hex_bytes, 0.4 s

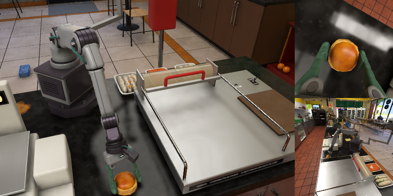R -70 687 496, 21 90 -37, -87 0 -49, 73. Camera 707, 0 58 82, 100 0 0

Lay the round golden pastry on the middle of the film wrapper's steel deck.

7F980280E80080080069A
